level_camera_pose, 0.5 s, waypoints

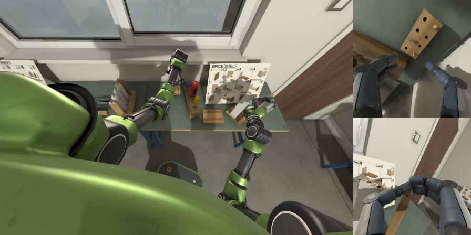R 472 497 384, 68 -15 71, 58 -48 -66, 0, tips 0 -7 129, 12 4 129, -12 8 131. L 10 677 692, 10 99 -5, -48 9 87, 57, tips 0 37 145, 12 -37 146, -12 -37 146. Base. Camera 802, 0 88 47, 100 0 0
R618624346568485571558452434000t500500500i500500500m500500500 L502669423510599495452509587057t500500500i500500500m500500500 B500500500

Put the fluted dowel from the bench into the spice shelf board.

R618625346t500501500m500495497 Lm500501500
